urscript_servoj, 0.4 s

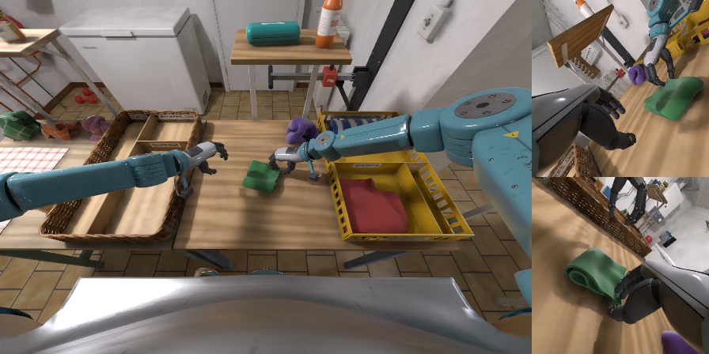R joints 90 23 -130 79 -17 5 104, 518 -54 26, 7 14 -99, 42 89 16, 26, tips 15 27 124, 21 70 125, 4 67 125. L joints 64 59 -90 117 12 -29 62, 483 157 108, 28 -20 -94, -77 54 -35, 41, tips 15 -19 124, 21 -75 125, 4 -75 125. Torso joints 339. Base. Head 0 57. Camera 127 0 581, 54 0 -84, 0 -100 0
servoj([1.5640, 0.4068, -2.2618, 1.3859, -0.2905, 0.0954, 1.8096]) # right
rq_move(185) # right
set_thumb([0.015, 0.027, 0.124]) # right
set_index([0.021, 0.070, 0.125]) # right
set_middle([0.004, 0.067, 0.125]) # right
servoj([1.1247, 1.0345, -1.5726, 2.0447, 0.2062, -0.5145, 1.0876]) # left
rq_move(145) # left
set_thumb([0.015, -0.019, 0.124]) # left
set_index([0.021, -0.075, 0.125]) # left
set_middle([0.004, -0.075, 0.125]) # left
set_torso([0.339])
set_base([0.000, 0.000, 0.0000])
set_head([0.0008, 1.0002])

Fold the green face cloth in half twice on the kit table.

servoj([1.5154, 0.4276, -2.1967, 1.3688, -0.3092, 0.1088, 1.7711]) # right
rq_move(213) # right
set_thumb([0.015, 0.032, 0.124]) # right
set_index([0.021, 0.063, 0.125]) # right
set_middle([0.004, 0.062, 0.125]) # right
